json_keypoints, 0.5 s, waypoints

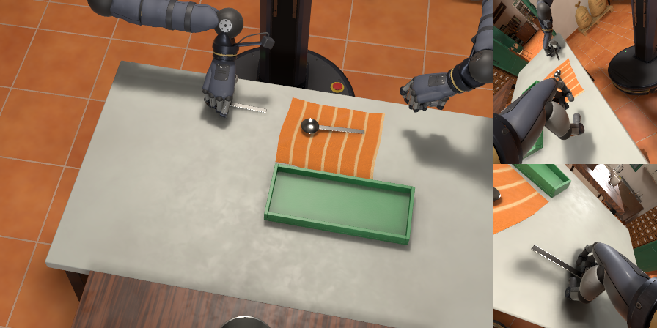R 481 -106 -5, 1 0 -100, 100 -9 1, 16, tips 17 25 106, 17 69 107, 6 43 74, -10 40 66, -22 39 60. L 486 366 76, -1 -3 -100, 12 99 -3, 16, tips 17 -25 106, 17 -69 108, 6 -43 74, -10 -40 66, -22 -39 59. Base. Camera 1687 90 1616, -54 -7 -84, -11 99 -1
{"right": {"points": [480.0, -106.4, 115.4, 462.8, -104.8, -4.7, 498.8, -108.0, -4.5], "thumb": [17.3, 24.9, 106.1], "index": [17.1, 68.6, 107.1], "middle": [6.0, 43.4, 73.9], "ring": [-9.9, 40.2, 65.7], "little": [-21.6, 39.4, 59.8]}, "left": {"points": [487.1, 369.0, 196.2, 488.5, 383.5, 75.7, 484.1, 347.9, 76.7], "thumb": [16.6, -25.2, 106.5], "index": [17.1, -68.6, 107.5], "middle": [6.4, -43.4, 74.1], "ring": [-10.0, -40.4, 66.2], "little": [-21.6, -38.9, 59.5]}, "base": [0.0, 0.0, 0.000]}

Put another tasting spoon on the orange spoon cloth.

{"right": {"points": [479.9, -106.3, 113.7, 466.4, -105.2, -6.4, 494.2, -107.7, -6.3], "thumb": [17.3, 29.4, 106.1], "index": [17.5, 61.6, 108.0], "middle": [6.0, 43.0, 73.7], "little": [-21.4, 39.5, 59.8]}, "left": {"points": [487.4, 369.1, 195.8, 488.7, 383.5, 75.4, 484.4, 348.0, 76.4], "thumb": [16.6, -24.9, 106.6], "index": [16.6, -68.7, 107.7], "middle": [6.3, -43.4, 74.5], "ring": [-10.1, -40.4, 66.3], "little": [-21.3, -38.9, 59.6]}, "base": [0.2, 0.0, 0.000]}
